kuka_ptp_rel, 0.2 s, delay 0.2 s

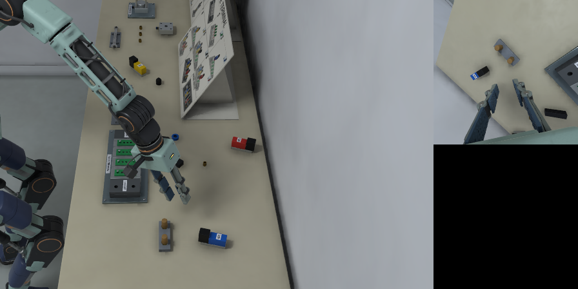R joints 43 42 -1 89 12 30 82, 514 -428 103, 31 -16 -94, -66 68 -33, 40. Torso joints 330. Camera 274 -1237 1157, 27 65 -71, 94 -32 7

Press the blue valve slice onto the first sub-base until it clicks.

PTP_REL {A1 -0.93, A2 1.62, A3 -2.09, A4 -2.76, A5 2.68, A6 0.92, A7 6.57}
